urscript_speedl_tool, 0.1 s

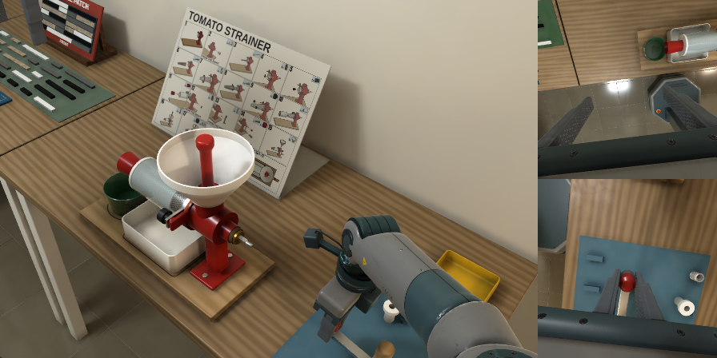R 126 817 554, -13 99 11, 66 0 76, 25. L -466 446 960, 0 100 0, 76 0 -65, 128. Base. Camera 888, 1 65 76, 100 -2 0

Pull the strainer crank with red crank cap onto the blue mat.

speedl(in_tool([-0.015, 0.003, 0.105, 0.02, -0.14, 0.01]), a=5) # right
rq_move(255) # right
speedl(in_tool([0.000, 0.000, 0.000, 0.00, 0.00, 0.00]), a=5) # left
rq_move(0) # left
set_base([0.000, 0.000, 0.00])
